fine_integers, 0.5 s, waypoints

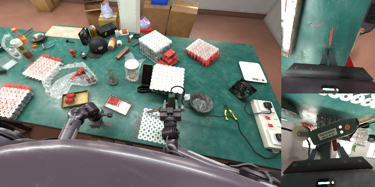R 507 -87 895, 97 3 -23, -9 96 -26, 54. L 333 323 762, 1 1 -100, -99 -12 -1, 5. Base. Head 12 58. Camera 121 15 1567, 52 11 -85, 21 -98 0
50656,-8681,89518,-2710,17869,-1728,5424,33349,32334,76219,-23410,20759,21,477,0,0,0,2096,10110

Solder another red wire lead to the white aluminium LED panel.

50669,-8643,89564,-2729,17861,-1735,4494,33594,29712,75945,-23413,20801,-16,744,-1,1,-3,2082,10103
